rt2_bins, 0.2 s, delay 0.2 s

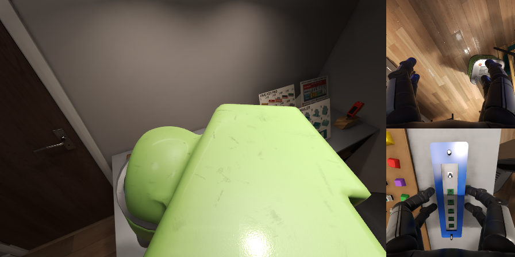R 122 -391 42, -1 0 -100, -38 93 0, 59, tips 19 -38 147, 18 37 146, -18 37 146, -18 -37 146. L 455 547 160, 0 0 -100, 0 -100 0, 126, tips 18 74 147, 18 -74 147, -18 -74 147, -18 74 147. Base. Head -85 40. Camera 39 -83 780, 7 -77 -64, -100 -9 0

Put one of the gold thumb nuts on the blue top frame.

0 128 128 130 128 128 128 126 128 128 128 128 128 128 128 128 128 128 128 128 128 128 128 128 128 128 0 128 128 128 128 128 128 128 128 128 128 128 128 128 128 128 128 128
